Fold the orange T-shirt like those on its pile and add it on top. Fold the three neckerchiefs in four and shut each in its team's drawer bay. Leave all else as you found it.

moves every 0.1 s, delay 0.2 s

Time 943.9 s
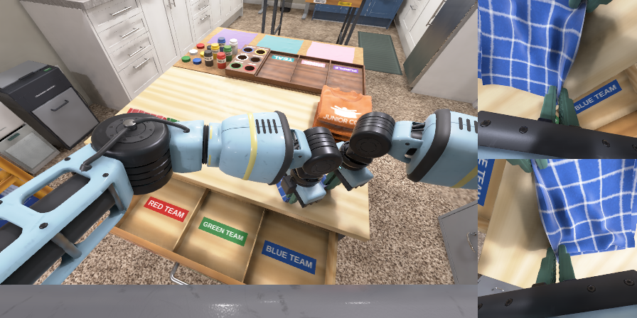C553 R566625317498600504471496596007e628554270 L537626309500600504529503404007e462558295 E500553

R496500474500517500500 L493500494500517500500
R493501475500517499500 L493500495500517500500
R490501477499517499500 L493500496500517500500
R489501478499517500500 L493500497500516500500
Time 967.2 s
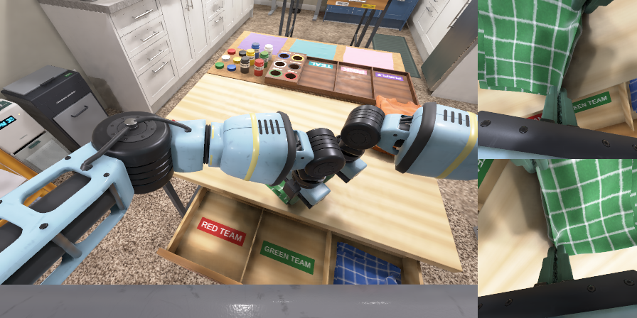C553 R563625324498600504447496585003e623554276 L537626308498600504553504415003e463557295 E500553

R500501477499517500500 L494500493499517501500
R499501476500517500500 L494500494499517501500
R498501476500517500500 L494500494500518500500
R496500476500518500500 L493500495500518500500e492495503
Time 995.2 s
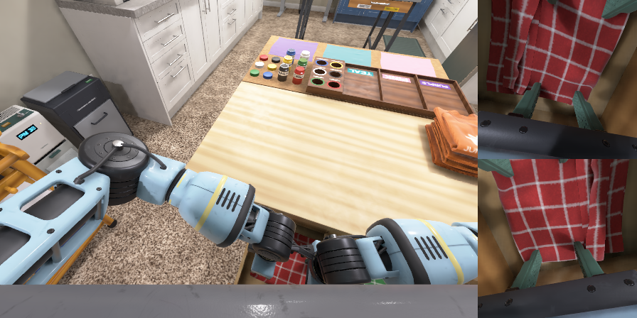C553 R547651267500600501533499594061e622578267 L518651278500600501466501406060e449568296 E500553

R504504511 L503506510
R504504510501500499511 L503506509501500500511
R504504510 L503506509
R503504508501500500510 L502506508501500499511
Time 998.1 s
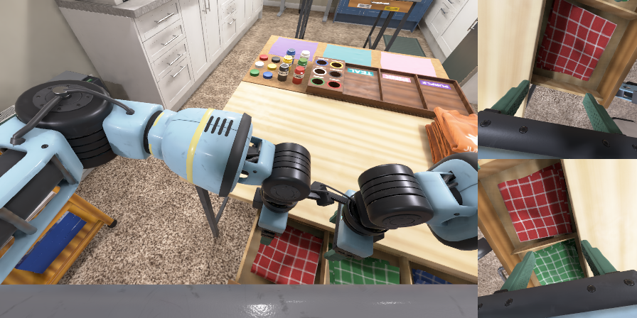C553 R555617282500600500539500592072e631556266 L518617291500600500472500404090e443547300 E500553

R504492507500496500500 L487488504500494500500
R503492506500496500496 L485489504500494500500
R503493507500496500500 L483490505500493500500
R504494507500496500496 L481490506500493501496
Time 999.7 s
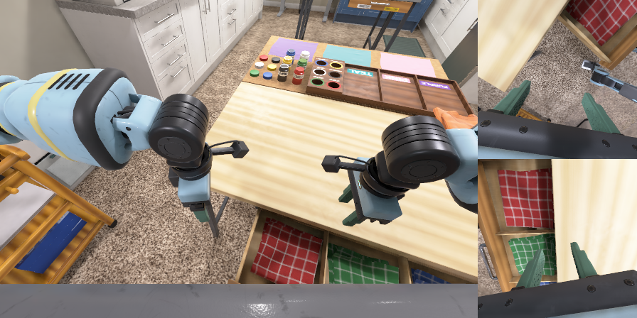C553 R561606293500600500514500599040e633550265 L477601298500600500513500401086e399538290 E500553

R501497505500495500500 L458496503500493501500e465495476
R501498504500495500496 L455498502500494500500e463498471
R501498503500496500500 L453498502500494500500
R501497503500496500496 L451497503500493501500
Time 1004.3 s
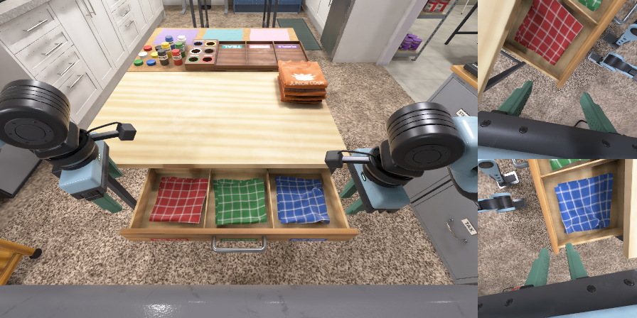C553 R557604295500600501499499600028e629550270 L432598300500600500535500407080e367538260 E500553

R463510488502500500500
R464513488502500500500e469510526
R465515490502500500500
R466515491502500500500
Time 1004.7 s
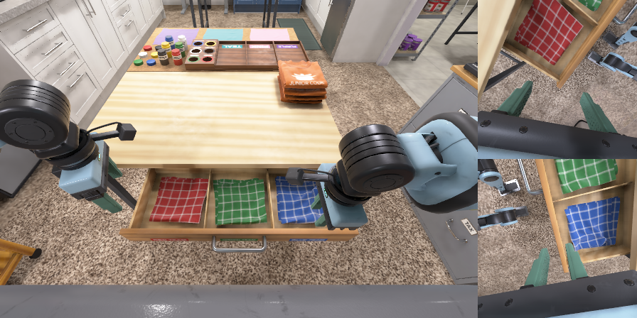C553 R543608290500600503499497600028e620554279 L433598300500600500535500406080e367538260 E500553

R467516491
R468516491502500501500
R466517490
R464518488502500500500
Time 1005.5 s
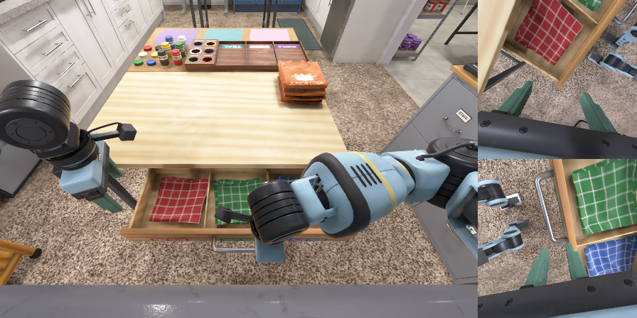C553 R511624280500600510499490600028e583570294 L433599300500600500535500406080e367538260 E500553

R491524498
R497524501
R499525503
R499525504
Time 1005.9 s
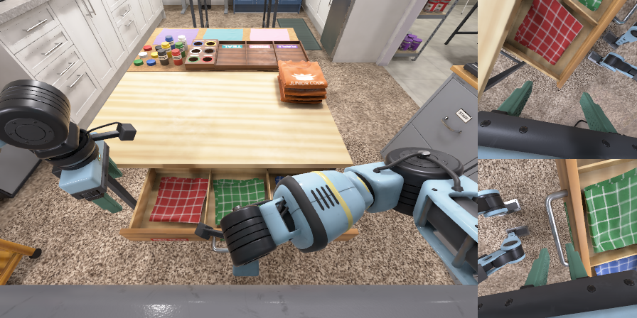C553 R504635278500599512500488599028e578576293 L433598300500600500535500406080e367538260 E500553

R499520504
R500514503
R501507501
hold
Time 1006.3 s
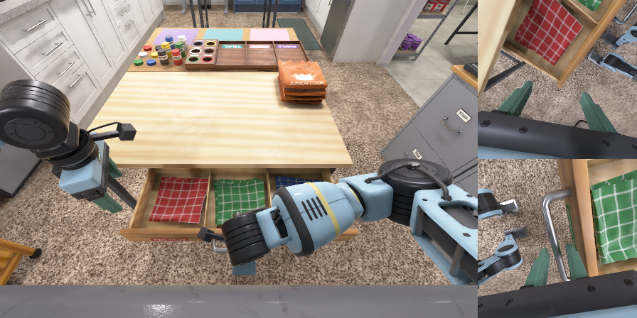C553 R503644279500599512500488599028e578580291 L433598300500600500535500406080e367538260 E500553

R500500500
R499500500500500500493
hold
hold
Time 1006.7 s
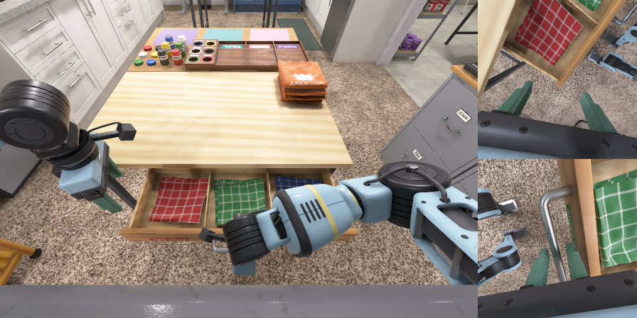C553 R503646280500599512500488599028e578580291 L433598300500600500535500406080e367538260 E500553

hold
R500500500500500500493
hold
R500500501500500500494
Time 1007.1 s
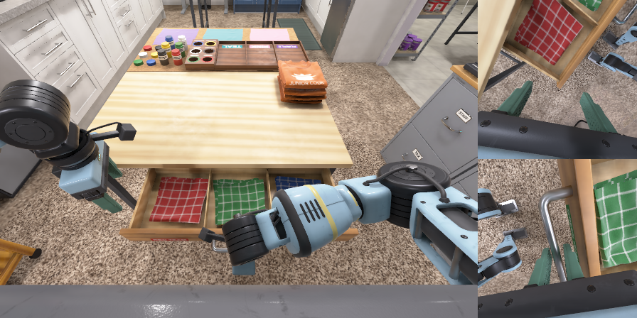C553 R503646280500599512500488599014e578580291 L433598300500600500535500406080e367538260 E500553

hold
R500499500
hold
R500499500501500500494
R499500500
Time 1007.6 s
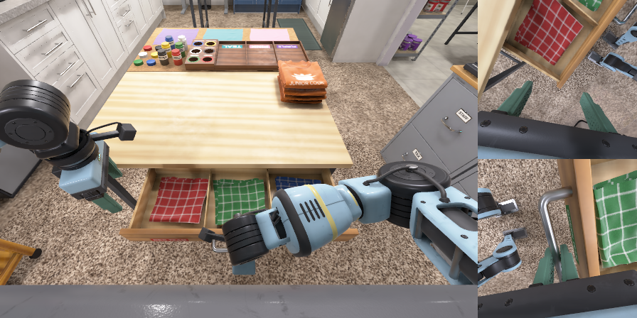C553 R503646280500599512499488599012e578580291 L433598300500600500535500406080e367538260 E500553

hold
hold
R500500511
R500500522
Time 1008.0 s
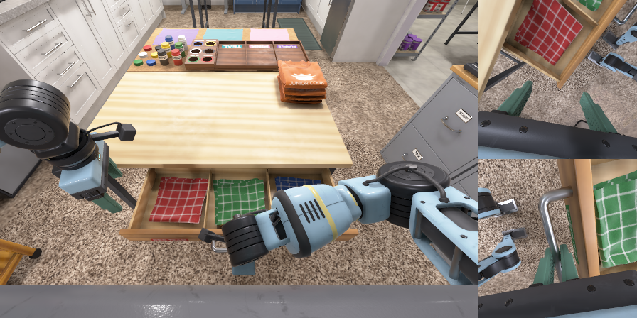C553 R503646280500599513499487599012e577580291 L432598300500600500535500406080e367538260 E500553

R500500528501501500500e502490505
R500500527502501500500
R499500526
R499500525
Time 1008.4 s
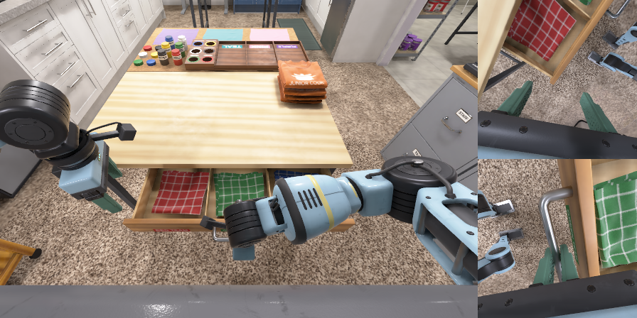C553 R503645289500599513499487599012e578577292 L433598300500600500535500406080e367538260 E500553

R499500524502501500500
R499500523
R499500523502501500500
R500500522
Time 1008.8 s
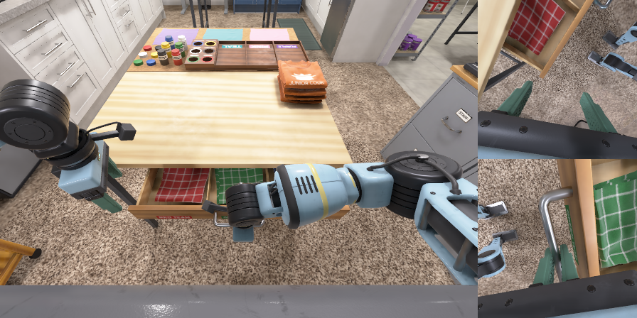C553 R503645299500599514499486599012e578575293 L433598300500600500535500406080e367538260 E500553

R500499522502501500500
R500499522
R500499521502501500500
R499499520
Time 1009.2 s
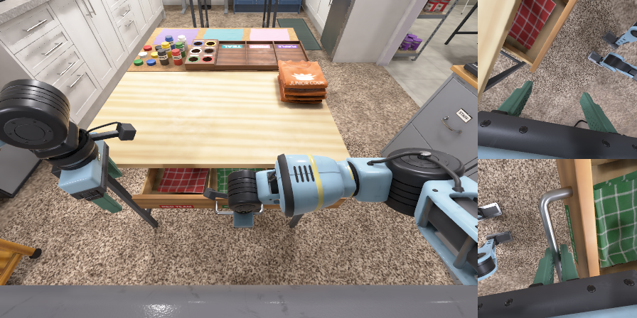C553 R503645308500599516499484599012e578574294 L433598300500600500535500406080e367538260 E500553

R499499519
R499499517502501500500e496494503
R499499516
R499499515
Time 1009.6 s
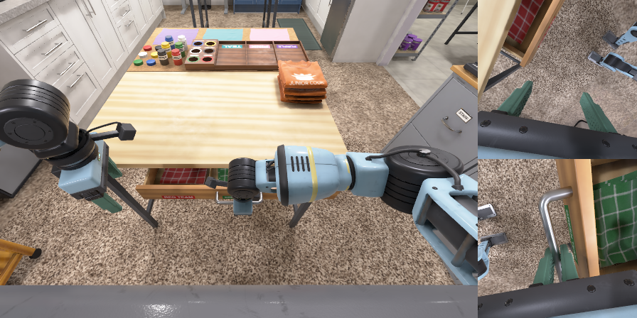C553 R503645316500598517499483598012e577572295 L432598300500600500535500406080e367538260 E500553

R499499515502501500500
R500499515
R499499514
R499500513502500500500
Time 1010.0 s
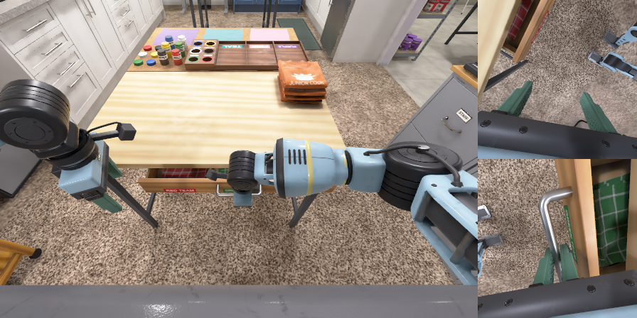C553 R503645321500598519499481598012e576572295 L432598300500600500535500406080e367538260 E500553

R500499512
R501499511
R501499510501501500500
R501499510
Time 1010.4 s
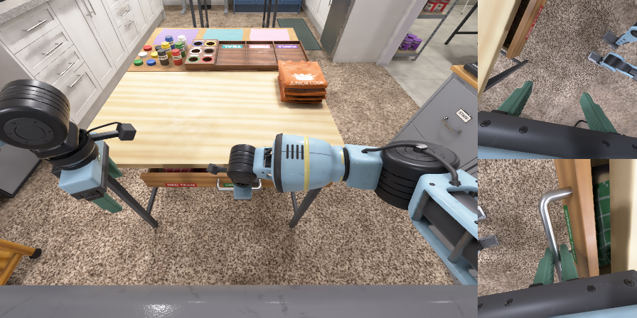C553 R503645327500598520499480598012e575571295 L433598300500600500535500406080e367538260 E500553

R500500509
R500500509
R500500508
R500499507
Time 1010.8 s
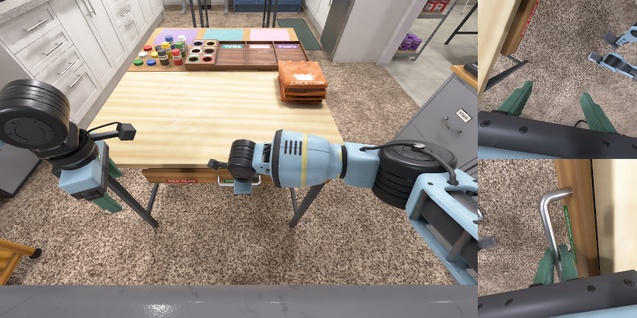C553 R503645331500598520499480598012e573571296 L433598300500600500535500406080e367538260 E500553

R499499507
R499499506
R499499504
hold
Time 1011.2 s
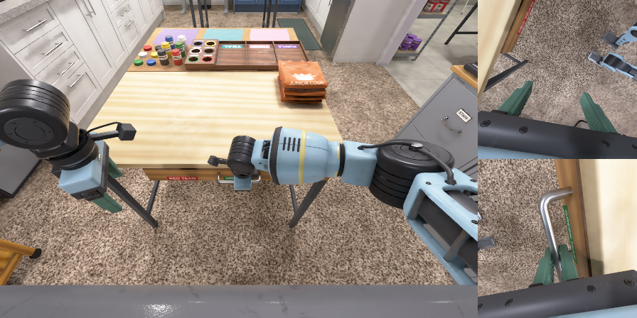C553 R503645334500598520499480598012e572571296 L433598300500600500535500406080e367538260 E500553

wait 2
R499499501
R499499502
R499499503
hold
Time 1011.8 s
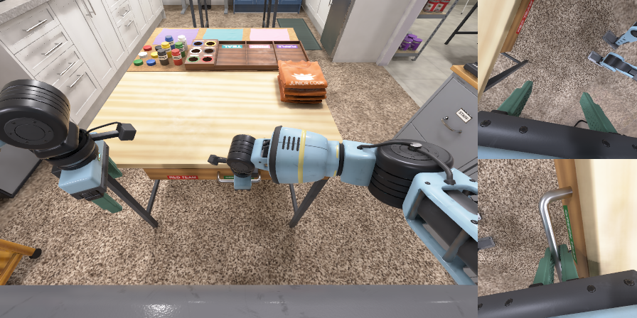C553 R503645334500598520499480598012e572571296 L433598300500600500535500406080e367538260 E500553

hold
R499499502501501500508
R498499501
R498499501501500500515
R498499500500500500507
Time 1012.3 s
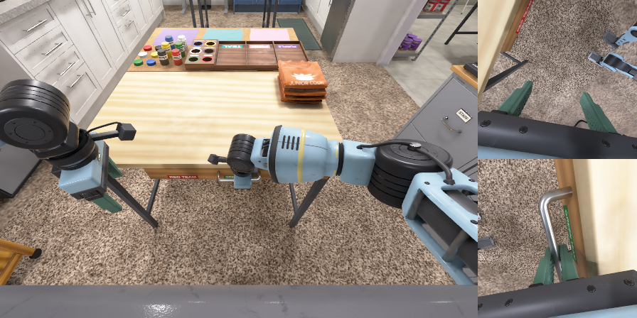C553 R503645335500598520499480598012e572571296 L432598300500600500535500406080e367538260 E500553

R500501497
R500501496
R501497496500500500509
R501490496
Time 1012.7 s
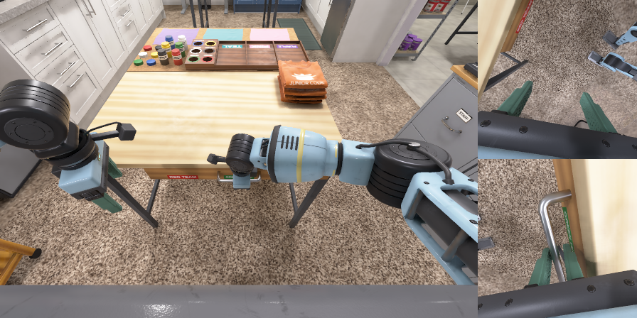C553 R502645334500598521499479598019e572571296 L433598300500600500535500406080e367538260 E500553

R501480496e507487504
R501470495e508482505
R501465494e508481504
R500463493
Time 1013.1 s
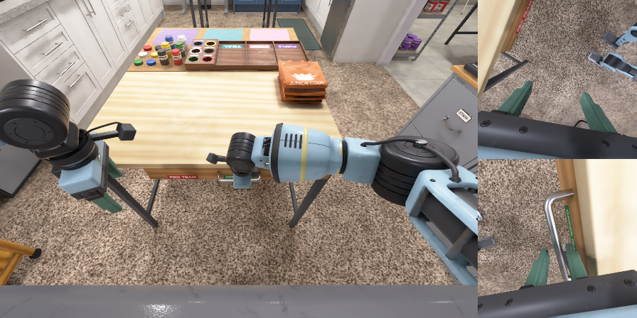C553 R502640333500598521499479598028e573568297 L433598300500600500535500406080e367538260 E500553

R504465490499501500511
R511471485497502500500
R520474481495503501516
R529476477495504501500
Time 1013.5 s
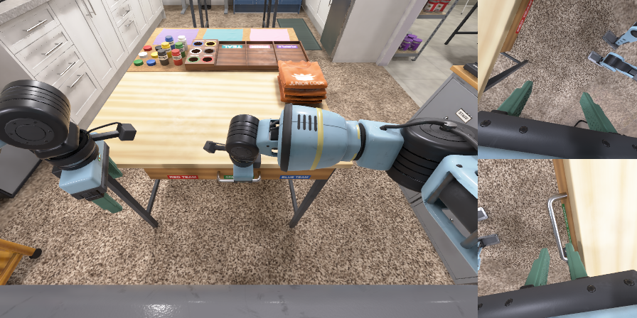C553 R504623328500598520500480598039e579559298 L433598300500600500535500406080e367538260 E500553

R536478475495504500511
R541481474495504500500e541488487
R542484476495505501507e542488484
R542487479496506500500
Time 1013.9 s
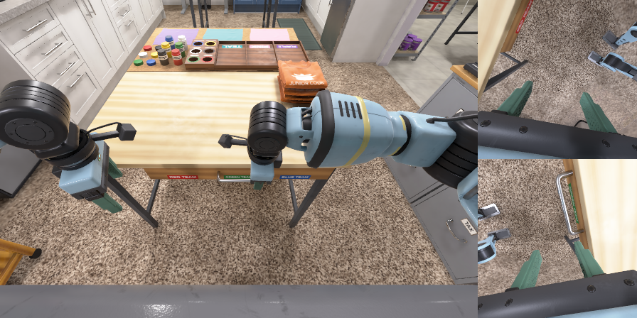C553 R518613318500599513506487599060e596555294 L433598300500600500535500406080e367538260 E500553

R541488481496507500508
R542486482496508500500
R543487482496508500507
R542489482496507500500
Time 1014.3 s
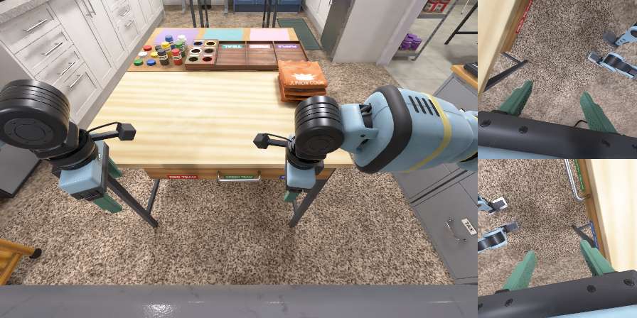C553 R536606309500600508515492599076e613551285 L433598300500600500535500406080e367538260 E500553

R544491482496507500508
R546492482496508500500e535491462
R536495486497506500500e526492469
R516498494
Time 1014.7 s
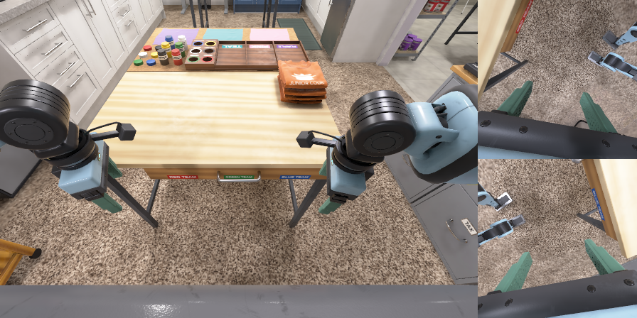C553 R553602302500600503525497597091e625549275 L433598300500600500535500406080e367538260 E500553

R503500499499500500500
hold
hold
R500500500
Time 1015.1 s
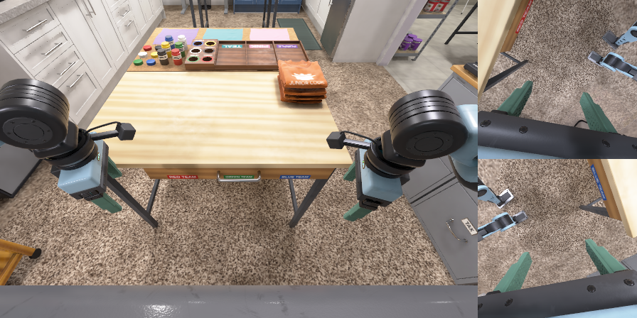C553 R562600299500600500530500595091e632547266 L433598299500600500535500406080e367538259 E500553

hold
hold
hold
hold
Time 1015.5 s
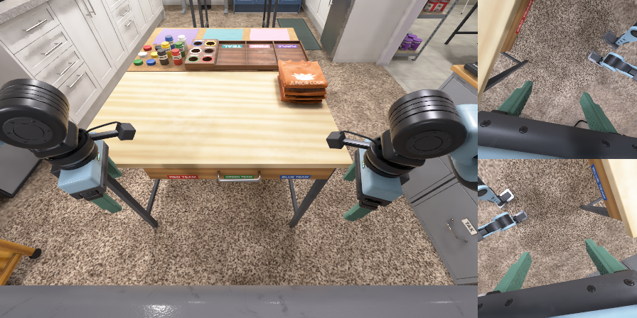C553 R562601299500600500530500595091e632547266 L433598300500600500535500407080e367538260 E500553

hold
hold
hold
hold
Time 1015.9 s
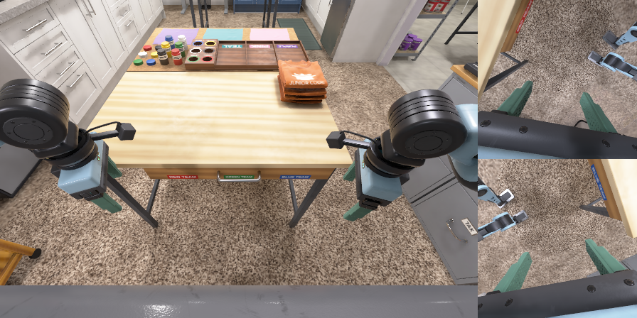C553 R562601299500600500530500595091e632547266 L433598300500600500535500406080e367538260 E500553

hold
hold
hold
hold
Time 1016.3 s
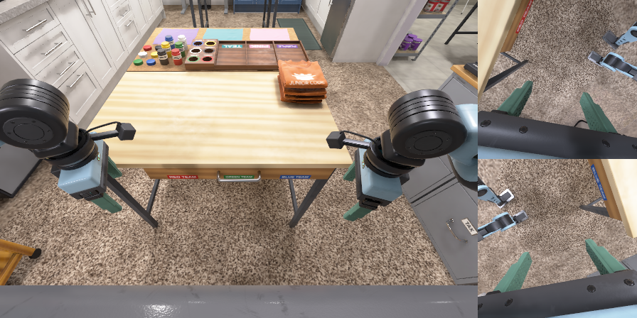C553 R562601299500600500530500595091e632547266 L433598300500600500535500406080e367538260 E500553

done
